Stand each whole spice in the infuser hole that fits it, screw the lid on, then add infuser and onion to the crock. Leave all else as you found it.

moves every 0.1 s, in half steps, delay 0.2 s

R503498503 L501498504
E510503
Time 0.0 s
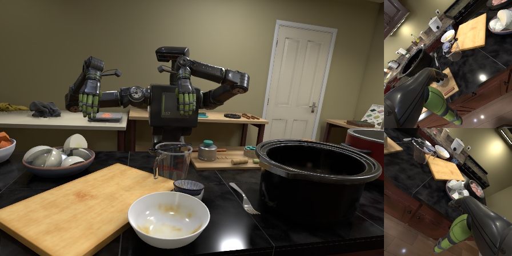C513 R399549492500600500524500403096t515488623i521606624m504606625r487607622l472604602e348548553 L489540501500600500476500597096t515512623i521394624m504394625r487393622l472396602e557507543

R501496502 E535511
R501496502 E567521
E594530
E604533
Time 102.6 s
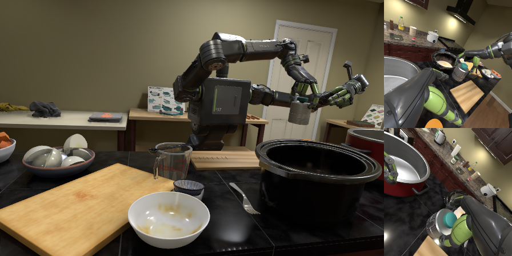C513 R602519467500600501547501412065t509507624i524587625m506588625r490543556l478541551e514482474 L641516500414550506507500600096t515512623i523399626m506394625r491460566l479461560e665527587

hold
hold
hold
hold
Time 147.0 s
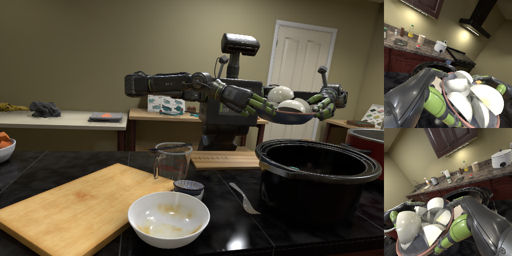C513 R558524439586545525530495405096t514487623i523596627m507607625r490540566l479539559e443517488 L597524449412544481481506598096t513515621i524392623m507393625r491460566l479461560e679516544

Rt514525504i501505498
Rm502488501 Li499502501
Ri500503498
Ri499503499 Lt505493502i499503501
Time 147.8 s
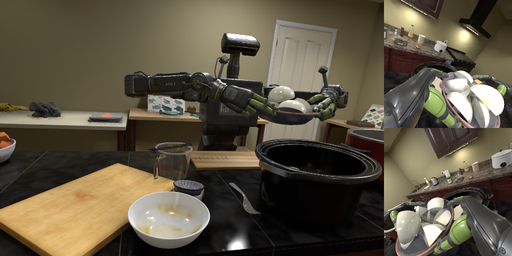C513 R558524439586545525530494405096t515486622i524600626m506607625r490540566l479539559e443517487 L597524448412544481481506598096t513516621i524395625m506394625r491460566l479461560e679516544

Ri499498500
Lt505491503m505526501
Ri499498500 Lt505490503
Rt514526505i499497501 Lt506489503
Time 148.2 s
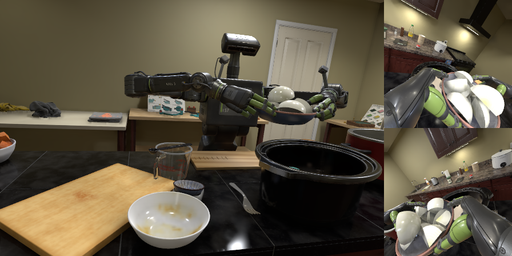C513 R558524439586545525530494405096t515486622i523598626m506606625r490540566l479539559e443517487 L597524448412544481481506598096t513517621i524395624m506394625r491460566l479461560e679516544

Li498500500
Ri499497501 Lm505525502
Ri499500500m503489501 Li498500500
Rt513525505i499502499
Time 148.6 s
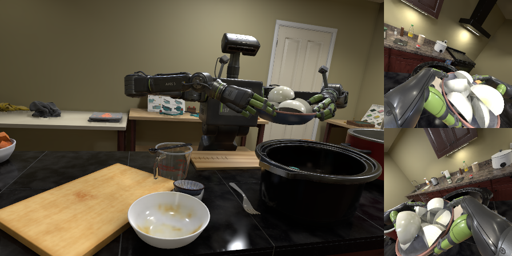C513 R558524439586545525530494405096t515486622i523595627m506606625r490540566l479539559e443517487 L597524448412544481482506598096t514516621i524394624m506394625r491460566l479461560e679516544

Ri500503499
Ri500504499
hold
hold
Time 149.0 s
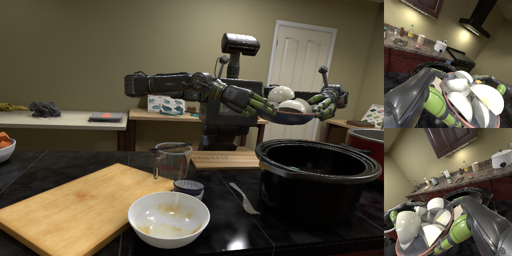C513 R558524439586545525530494405096t515486622i523596626m506606625r490540566l479539559e443517487 L597524448412544481482506598096t514515621i524394624m506393625r491460566l479461560e679516544

Lm505526501
Rt513524505
Lt505491502
hold
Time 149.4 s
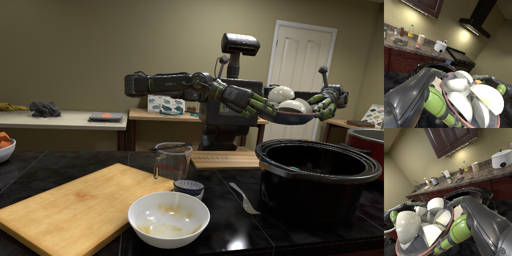C513 R558524439586545525530494405096t515486622i523597626m506606625r490540566l479539559e443517487 L597524448412544481482506598096t514515621i524394624m506393625r491460566l479461560e679516544

Ri500502499
hold
Ri500502500m504489502
Rt512524505i500501500 Lt505492502
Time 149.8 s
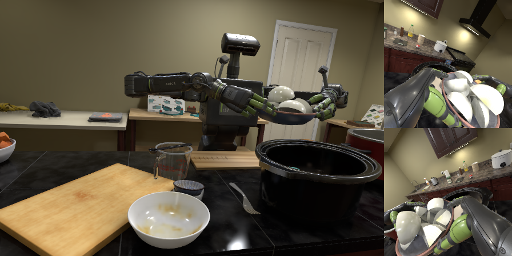C513 R558524439586545524530494405096t515486622i523597626m506606625r490540566l479539559e443517487 L597524448412544481482506598096t513515621i524394624m506393625r491460566l479461560e679516544

hold
Ri500499500
Ri500498501
Ri499497501
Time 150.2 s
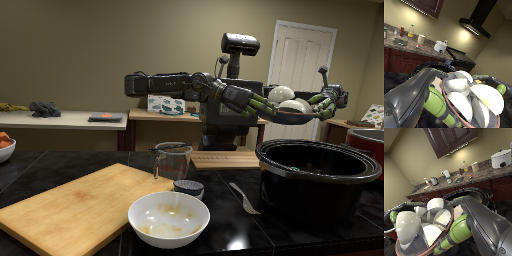C513 R558524439586545524530494405096t515486622i524598626m506606625r490540566l479539559e443517487 L597524448412544481482506598096t513515621i524394624m506393625r491460566l479461560e679516544

Rt512523505i499499500m503489501
Ri499501499
hold
Ri500503499
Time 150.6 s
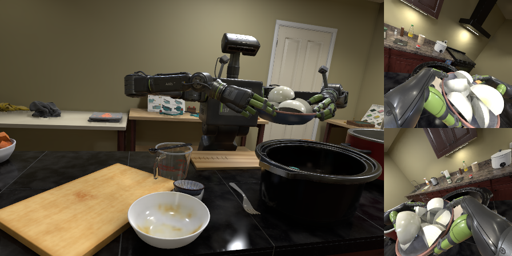C513 R558524439586545524530494405096t515486622i523595627m507606625r490540566l479539559e443517487 L597524448412544481482506598096t513515621i524394624m506393625r491460566l479461560e679516544

Lm505526500
Rm503490501
hold
Ri499501500
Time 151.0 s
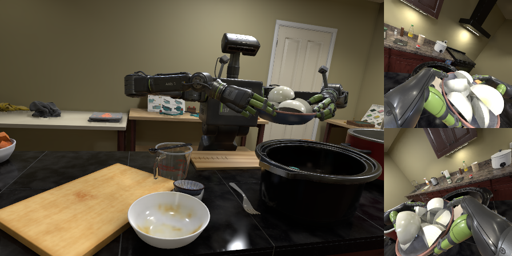C513 R558524439586545524530494405096t515486622i523597626m507606625r490540566l479539559e443517487 L597524448412544481482506598096t513515621i524394624m506393625r491460566l479461560e679516544

Ri499500500
hold
Ri499499500
Rt511523505 Lm505526501
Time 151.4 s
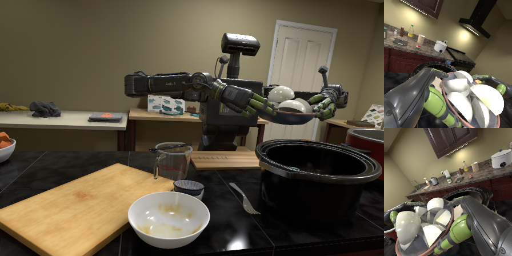C513 R558524439586545524530494405096t515486622i523596626m506606625r490540566l479539559e443517487 L597524448412544481482506598096t513515621i524394624m506393625r491460566l479461560e679516544

Ri499499501
Rm503490502
Ri499498501
Ri499499500 Li498500500
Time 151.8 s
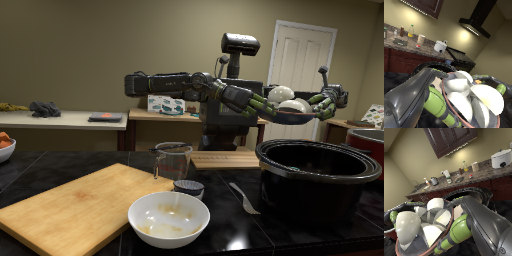C513 R558524439586545524530494405096t514486622i523596627m506606625r490540566l479539559e443517487 L597524448412544481482506598096t513515621i524394624m506393625r491460566l479461560e679516544

hold
Ri500502499
Lm505527501
hold
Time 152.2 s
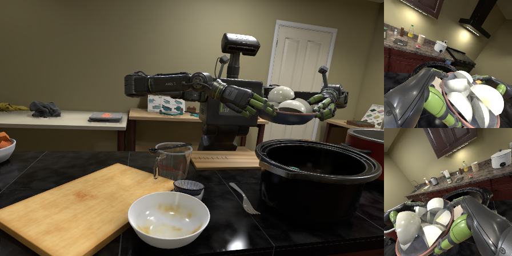C513 R558524439586545524530494405096t514486622i522595627m506606625r490540566l479539559e443517487 L597524448412544481482506598096t513515621i524394624m506393625r491460566l479461560e679516544

Ri500501500
Rt511522505m503490501
hold
Ri500501500
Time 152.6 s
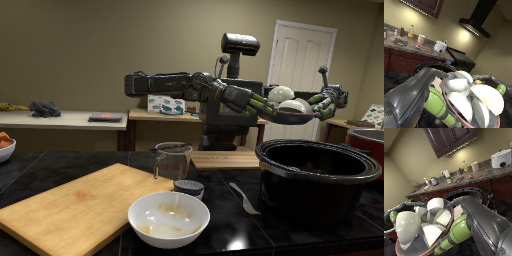C513 R558524439586545524530494405096t514486622i523596627m506606625r490540566l479539559e443517487 L597524448412544481482506598096t513515621i524394624m506393625r491460566l479461560e679516544

R513496507 L478496505
R513508505i500502499 L481510502
R516524504502500498500i500503499 L482526498502506502500
R516534500511502496500i500504499 L485536494507504506500
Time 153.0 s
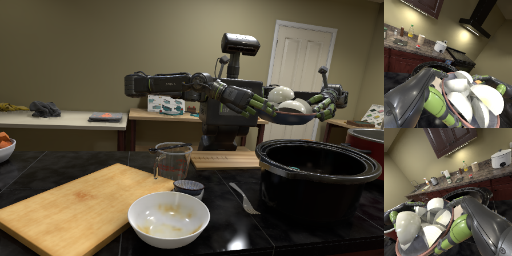C513 R558526439586545524530494405096t514486622i523596627m506606625r490540566l479539559e443517487 L597525448412544481482506598096t513515621i524394624m506394625r491460566l479461560e679517543

R516532500520502494500 L485534493516504512500
R514512501530502495500 L485514494525504518500
R512490503538502494500i500501500 L482492498530502523500i497501500
R512478501541504493500 L482478500531500524500t507491503
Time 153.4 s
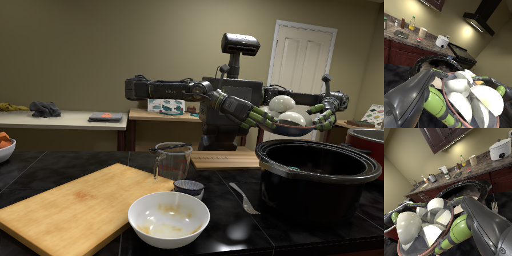C513 R559533438587540530529508405096t514487623i523599626m506607625r490540566l479539559e444521486 L598533446409539486482492598096t512516621i524394624m506394625r491460566l479461560e678521542

R512480501540506495500i499499500 L484478498534498522500
R515480499538506496500i499500500 L484476496532498522500
R513482497536506496500i498500500m503488502 L485478494528498521500
R513484495534508495500t512521505e520484486 L483478494526498520500m504525501e489486477
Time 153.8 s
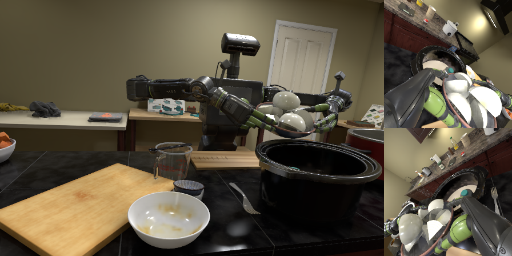C513 R559530436589527537527535410096t514487623i524598626m506607625r490540566l479539559e447520484 L598530445404527491482465592096t512517621i524394624m507394625r491460566l479461560e677520539

R515484495533508497500 L483478492528496519500m504525501e487486475
R515482495533506501500 L483478492529498515500t506491502e484486470
R516482493534504506500 L484478490528502513500m504525501
R518482492533504508500i498501500m503487502 L485478486528502511500t505492502
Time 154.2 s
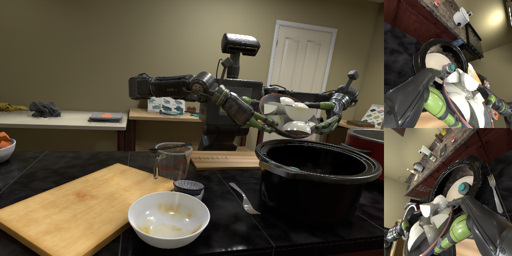C513 R560527434590517539524556421096t515487623i524598626m506608625r490540566l479539559e450518482 L599528442402517493484443581096t514516621i524394624m507394625r491460566l479461560e675518535

R519484490531504507500t510520504i497501499 L485478484531502509500
R519486490531502507500 L485478484531502509500
R517486489531502509500t509519504i497501499m503486502 L485478484529502509500i498503501
R517486489531502509500t508519504i497499501 L485478484529502509500t503493501i498504501
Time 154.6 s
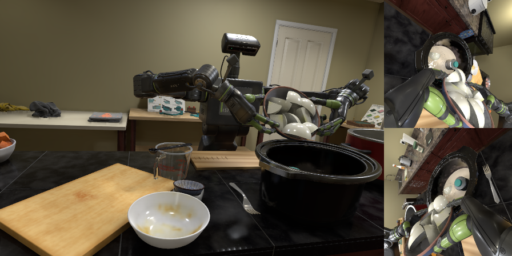C513 R561525430590511542520574436096t517488623i524599626m506608625r490540566l479539559e456515478 L600525438401512496488425565096t516515621i523393624m507394625r491460566l479461560e671515529

R517486489531502509500t507519504i497498501 L485478486529500509500i498505501
R516486491531500509500i497498500m504485501 L487478487529500509500i498506502m503525501
R516488493533500510500t506519504i497500499 L487480487529502509500i497507502
R515488495533502510500m504485501 L488482489528502511500t502493502i497509503
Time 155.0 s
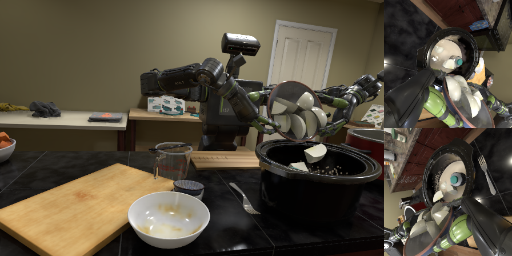C513 R561523425590506544516588456096t518488623i524599626m506608625r490540566l479539559e464513474 L601524434400507498493411546096t517515621i524394624m508394625r491460566l479461560e666513521

R515490495531502509500t505519504i496498501 L488482491528502511500i497510503
R513492495531500509500i496497501m504484502 L488482491529502509500i497510503
R513494495531500509500t504518504 L488482491529502509500t501492502i497510502m502524500
R513494495531500509500i496500500 L488484489530500511500t500491502i497510502
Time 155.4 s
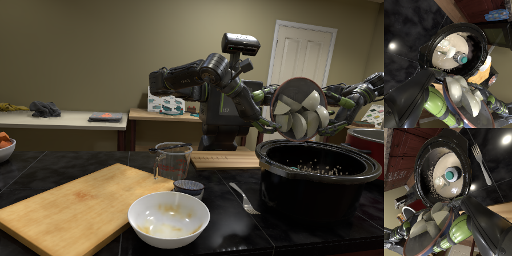C513 R562522422590501544510597478096t518488623i524599626m506607625r490540566l479539559e473511470 L602523431400502499498403524096t518516621i524396625m507395626r491460566l479461560e659511514

R513494495531500509500t503518504i496501499 L488486489530500511500m502523500
R513496495531500509500m504484501 L489488487528502511500i497510502m502522500
R513498495527500508500t502517504i496501499 L491490488524502510500t499491502i497510502
R511500496521500507500i496500500 L490490491519500506500i496511502
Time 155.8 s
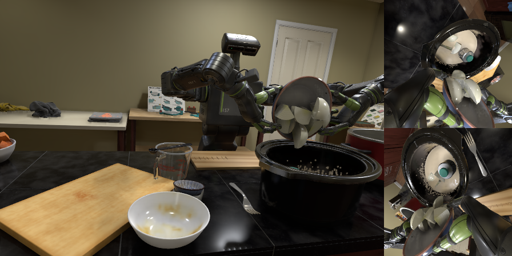C513 R563521419590495544505600501096t517488623i523598626m506607625r490540566l479539559e486510467 L603522428400497499503400500096t517516621i524398625m507395626r491460566l479461560e649510506

R510498500515498506500t501517503i496499500 L489490495513500505500t499491502i497506501m503521500
L487490501
Ri496500500 Lt499491502i497505501
Rt502516503i496500500
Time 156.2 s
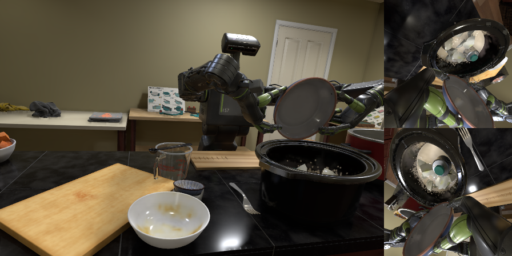C513 R563521416590493543501599513096t516487623i523597626m506606625r490540566l479539559e499510467 L603522426400494498506401489096t516515621i523404626m507396625r491460566l479461560e639510500

Rt502515503m503485501 L486490507499500504500m503520500
R508498512500500500500t502513503i496501499 Lm503519501
R507498514496500499500t502512503i496501500 L487492505496500501500
R506494518488500497500t503511503i497502500 L485490511486500499500i497501500m502520501
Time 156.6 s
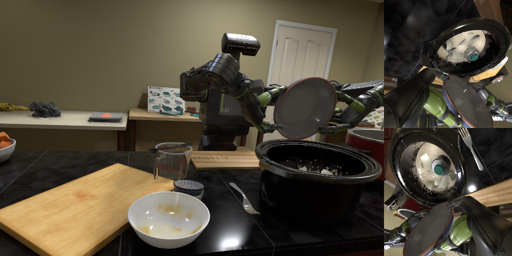C513 R563521416590493543501599513096t515487622i523597626m506606625r490540566l479539559e499510467 L603522426400494498506401489096t516514622i522407627m507394625r491460566l479461560e640510500

R504490526477500495500m504486502 L483486521476500497500i498499500
R505486534463500491500i497502499 L483482529463502493500m502519501
R504484536455498490500i497503498 L483482531453502491500t500493501i498498499
R503486533451498489500t504511503i497505498 L483484529449500490500t501494501
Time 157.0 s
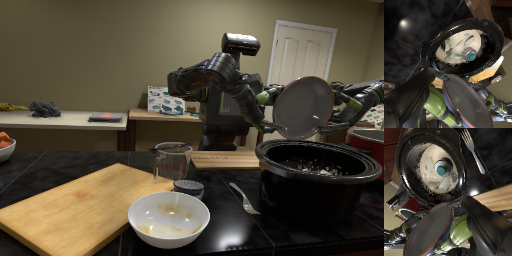C513 R563521419590497544505600496096t514487622i523598627m506606625r490540566l479539559e483511468 L602521429400498500502400506096t514514622i522407627m507394625r491460566l479461560e652511508

R503492531449500488500 L484488525449500490500i499498500m502520502
R503494531449500488500i496502500 L484490525449500490500i499499501
R502496535449500488500t504510502 L483492529447500490500t502495501
R501496539447500488500i496504498e443510526 L482494533447502490500i498497499e538512550
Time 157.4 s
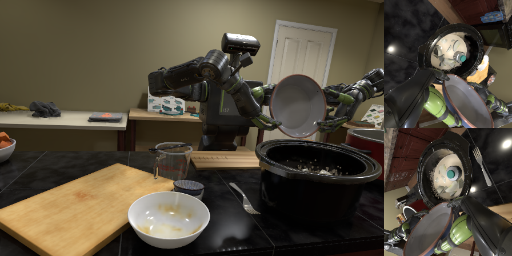C513 R561520425590506544513590460096t514487622i523599626m506606625r490540566l479539559e467513472 L601520434400506499494410542096t514513622i523405627m506393625r491460566l479461560e665513520

R501498541447500488500t504509502e446510529 L482496535447502490500i498495498
R499500539449498488500i497505498e452514528 L482496535447502490500i499493497
R500504535449498488500i496503500m504486501 L481498530449502488500t503495501i499491497m503520501
R503504530446496492500t504507502i496501500 L480498524450506484500i499490496
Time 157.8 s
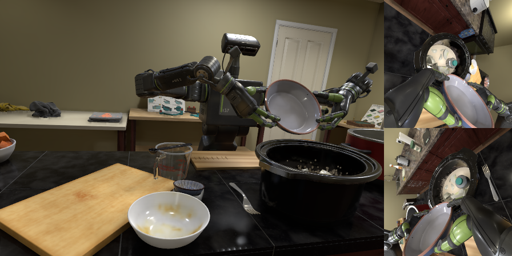C513 R560521432590514540521567428096t515488623i523599626m506607626r490540566l479539559e454516479 L600521441401515495486434574096t514513622i523404627m506394625r491460566l479461560e673516531

R504504526445492498500i496502499 L481502520449510480500i499489496
R505504524444492502500i497503498 L481502520450510476500i499488496m504520502
R504502526444492503500t504507502 L481502520451508472500i499487495e507504514
R504500528446492504500i497505499 L479500522451508472500i499488495e507496516
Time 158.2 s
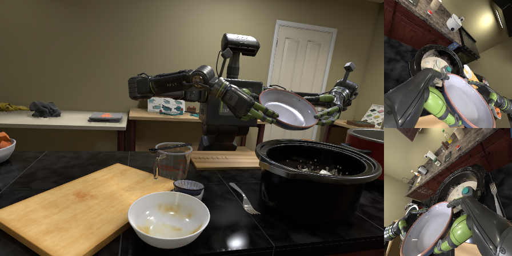C513 R559523435589528535526532409096t515487622i523598626m506606625r490540566l479539559e447519484 L598523445404528492482468593096t515513622i523399626m506394625r491460566l479461560e676520538

R506500528450494505500t504507501i497504499 L479500520456508476500
R507502524462496504500i498503499 L481500518468506480500t502495501i498491496
R508496518475496500500i498502499m504488501 L483496512478504487500t502495501
R509498512488498499500t505505501i498501500 L484498507489504493500i499496498m503519501
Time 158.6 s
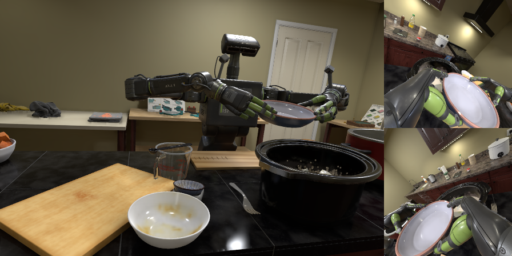C513 R558524439587543526528499404096t515487622i522599626m506606625r490540566l479539559e443520487 L597524448411542484482501598096t516513622i523391623m506394626r491460566l479461560e678519543

R510496509496498499500t504505501i498500500 Li500498499
Ri499499500 Li500499500m503518501
Ri499499500 Li501499500
Li501500500
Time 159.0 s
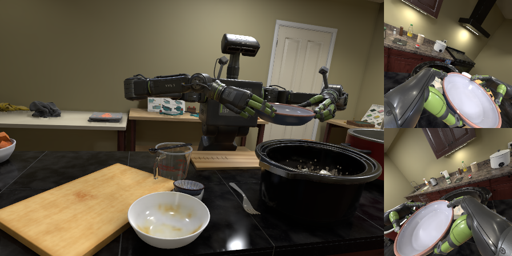C513 R558525439586544524529495404096t515487622i522598626m506605625r490540566l479539559e443520487 L597524448412544482483506598096t516514621i523390623m506395626r491460566l479461560e678519543

Ri499499501m504489502 Lt501494501i501502501m503517501
Ri499498501 Li500503501
Rm504490502 Li500504501m503516501
Li500504501
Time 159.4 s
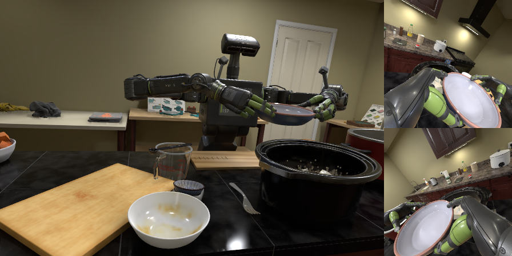C513 R558525439586544523529495404096t515487622i522597626m506605625r490540566l479539559e443520487 L597524448412544482482506598096t516514621i524391623m506395625r491460566l479461560e679519543

Ri500499500 Li500504501
Rm504491501 Lm503515501
Lt501494501i499504502
Ri500501500 Lm504514501
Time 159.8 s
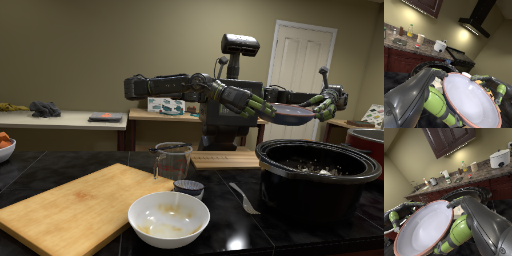C513 R558525439586544523529495404096t515487622i523596627m507605626r490540566l479539559e443520487 L597524448412544482482506598096t516514621i524393623m506395625r491460566l479461560e679519543

hold
Ri499502499m503492501
Li498504501
Ri499501500 Lm504514502
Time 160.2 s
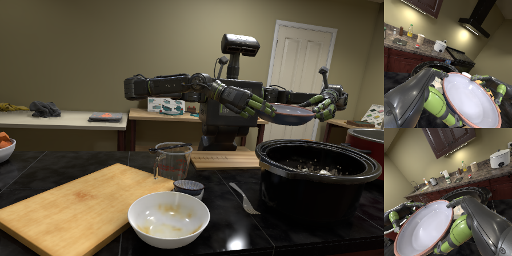C513 R558525439586544523529495404096t515487622i523597627m507605625r490540566l479539559e443520487 L597524448412544482482506598096t516514621i525394624m506395625r491460566l479461560e678519543

Ri500502500m503492501 Lt501494502m504513502
hold
Lm504513501
Li497503501
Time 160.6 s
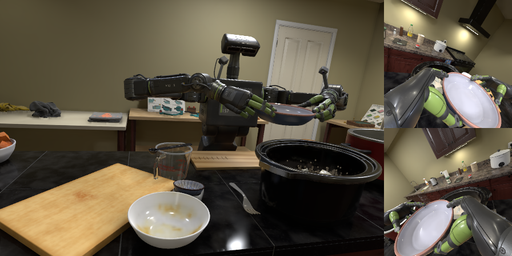C513 R558525439586544524529495404096t515487622i523597627m507606625r490540566l479539559e443520487 L597524448412544482482506598096t515515621i525395624m506395626r491460566l479461560e678519543

Li497504501m504512501
Ri499502499m502492501 Li497505501
Li497506501m504511501
Rm502493501
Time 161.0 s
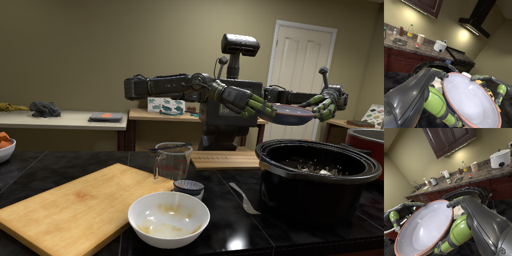C513 R558525439586544524529495404096t515487622i523597626m507606625r490540566l479539559e443520487 L597524448412544482482506598096t515514622i524396625m506395625r491460566l479461560e679519543

Lt502494501i497506502
Li497507502m504510501
Li497509502
Ri500501500
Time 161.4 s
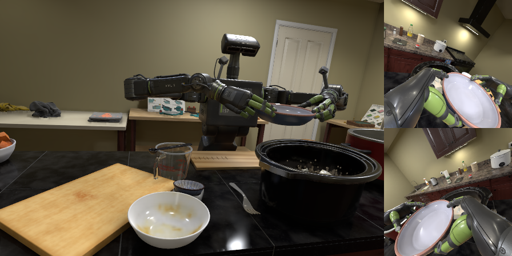C513 R558525439586544524529495404096t514488622i523598626m507606625r490540566l479539559e443520487 L597524448412544482483506598096t514514622i524398625m506394625r491460566l479461560e678519543

Ri499500500 Lt503495501i499503501m504511502
Ri500499500
hold
Li500501500
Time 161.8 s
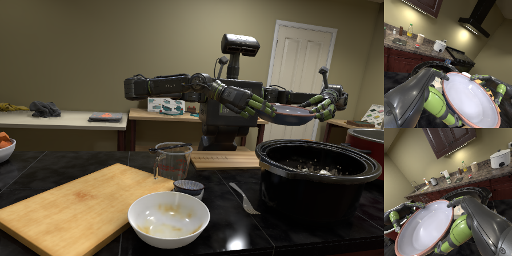C513 R558525439586544524529494404096t514488622i523597626m507606625r490540566l479539559e443520487 L597524449412544482483506598096t514513622i522404627m506393625r491460566l479461560e678519543

Ri499499501 Li500500499m504512502
Rm502492502 Li500498499
Ri499498501 Lt503496501
Li500497500
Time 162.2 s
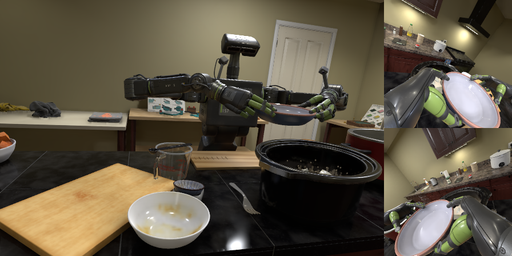C513 R558525439586544524529494404096t514488622i523597627m507606625r490540566l479539559e443520487 L597524449412544482483506598096t515513622i522405626m507393625r491460566l479461560e678519543

Ri500500499 Lt504496501m504513502
Ri500501499
Ri500502499
Ri500500501 Li500498499
